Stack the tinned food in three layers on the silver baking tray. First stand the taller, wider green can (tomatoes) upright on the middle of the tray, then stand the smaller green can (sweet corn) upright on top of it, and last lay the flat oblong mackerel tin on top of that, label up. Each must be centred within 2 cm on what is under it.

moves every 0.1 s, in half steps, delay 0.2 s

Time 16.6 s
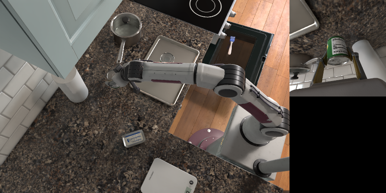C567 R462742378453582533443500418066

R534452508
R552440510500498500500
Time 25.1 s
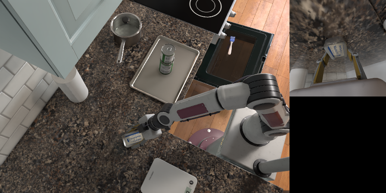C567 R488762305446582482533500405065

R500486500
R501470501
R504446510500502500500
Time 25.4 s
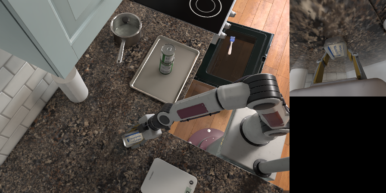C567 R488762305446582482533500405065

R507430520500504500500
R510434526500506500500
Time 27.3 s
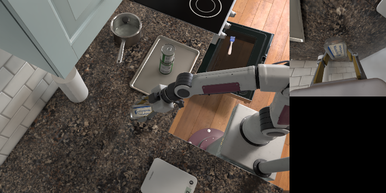C567 R498729329442581492513500401065

R542438607500532500500
R542442610501534499500
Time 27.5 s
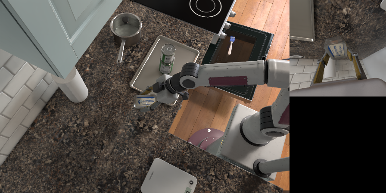C567 R503721340442582498503500400065

R543448612501534499500
R544454613501536499500
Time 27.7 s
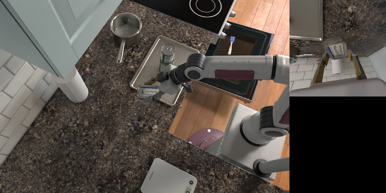C567 R507715350442582504493499400065

R547464613500536500500
R550472616500536500500
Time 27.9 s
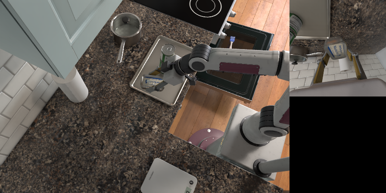C567 R510710359443582510483500402065

R553478619501534499500
R552490625501534499500
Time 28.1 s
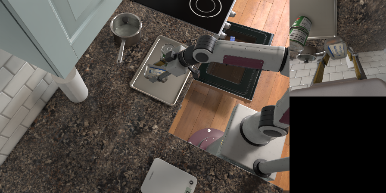C567 R514707367444582514475500403065

R551504626501534499500
R545518620503532500500
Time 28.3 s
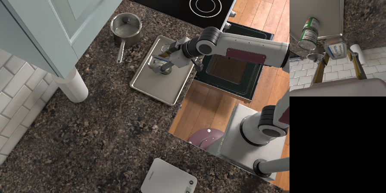C567 R519705380447582521462499407065

R541526606503526500500
R530536575501518499500
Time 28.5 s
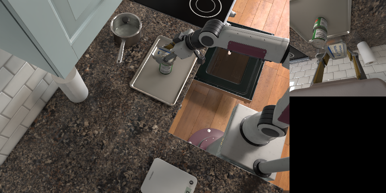C567 R523704388449582525455499410065

R517538544500512500500
R507534517
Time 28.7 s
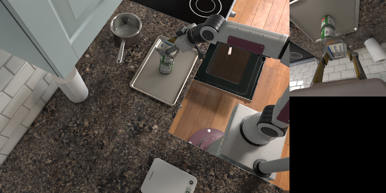C567 R528706401452582531446500416065

R501526504
R500516500
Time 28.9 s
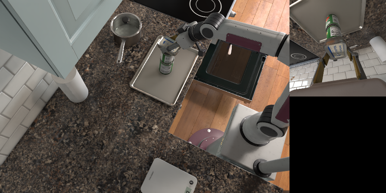C567 R530710406453582533442500418065

hold
hold
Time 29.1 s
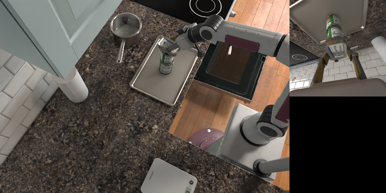C567 R530712406453582534441500419065

R499502499500500500540
R499502499500500500540
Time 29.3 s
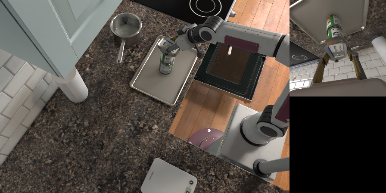C567 R530713406454582534441500419065

R499502499500500500540
R500502500500500500540
R500500500500500500531
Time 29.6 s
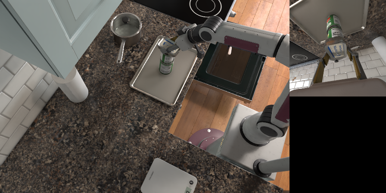C567 R530713406454582534441500419065

hold
R500500500
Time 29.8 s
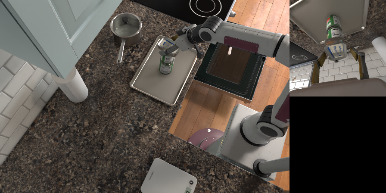C567 R530713406454582534441500419104

hold
R500498500
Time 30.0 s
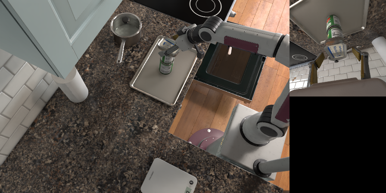C567 R530713406454582534441500419107

R504490496
R509476492
R519452486
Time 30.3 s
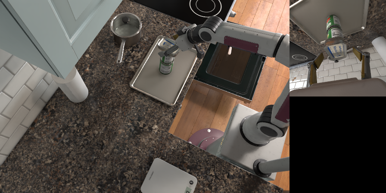C567 R530713406454582534441500419112

R527430482503500503500
R534412478504500507500
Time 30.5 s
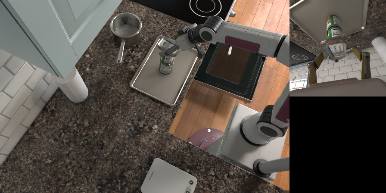C567 R531712406454582534441500419112

R535406477506500510500
R534408478506500510500
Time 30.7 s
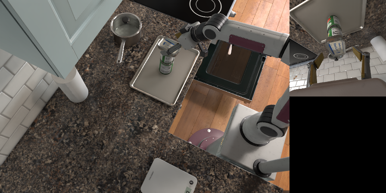C567 R533706404453581534441500419112

R531416478507500507500
R524434482505500506500
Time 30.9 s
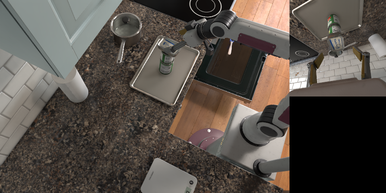C567 R535700402451580535441500419112

R518454487
R510476494
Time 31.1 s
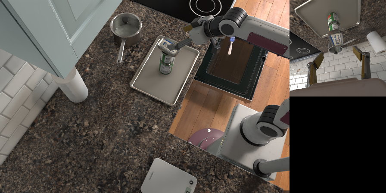C567 R539690400448577538441500419112

hold
hold
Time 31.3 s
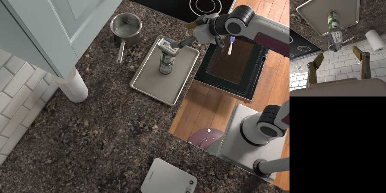C567 R541685398447576539441500419112

hold
hold
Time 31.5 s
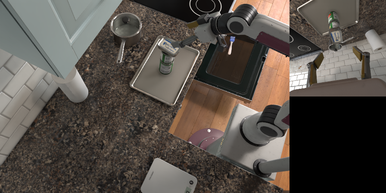C567 R541684398447576539441500419112

hold
hold
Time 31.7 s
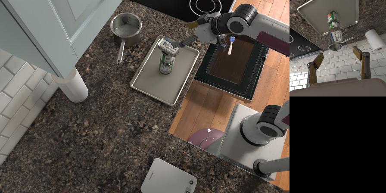C567 R541684398447576539441500419112

hold
hold
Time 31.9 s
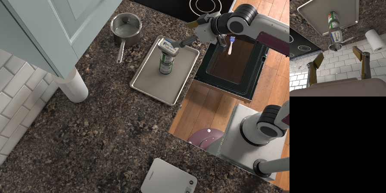C567 R541684398447576539441500419112

hold
hold
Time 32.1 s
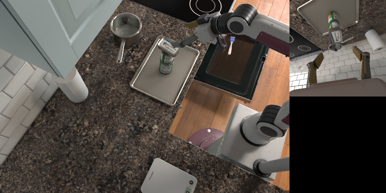C567 R541684398447576539441500419112

hold
hold
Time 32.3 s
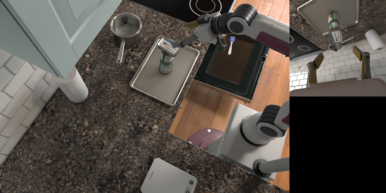C567 R541684398447576539441500419112

done
